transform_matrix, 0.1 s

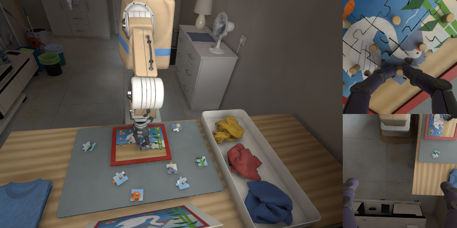R 279 54 616, 0 0 -100, 0 100 0, 126, tips 0 -74 146, 0 74 147. L 34 394 53, 0 0 -100, -72 70 0, 7, tips 0 11 146, 0 -12 146. Base. Camera 59 970 805, -21 -71 -68, -98 19 10
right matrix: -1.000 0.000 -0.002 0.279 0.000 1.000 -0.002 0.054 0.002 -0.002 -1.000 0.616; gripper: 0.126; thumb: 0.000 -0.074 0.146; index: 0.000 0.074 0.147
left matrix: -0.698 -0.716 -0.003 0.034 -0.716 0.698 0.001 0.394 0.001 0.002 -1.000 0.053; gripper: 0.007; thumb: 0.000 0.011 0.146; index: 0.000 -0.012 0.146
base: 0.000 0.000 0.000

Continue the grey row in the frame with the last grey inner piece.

right matrix: -1.000 0.000 -0.001 0.279 0.000 1.000 -0.001 0.054 0.001 -0.001 -1.000 0.616
left matrix: -0.698 -0.716 -0.002 0.035 -0.716 0.698 0.001 0.395 0.001 0.002 -1.000 0.051; gripper: 0.000; thumb: 0.000 0.004 0.143; index: 0.000 0.000 0.141
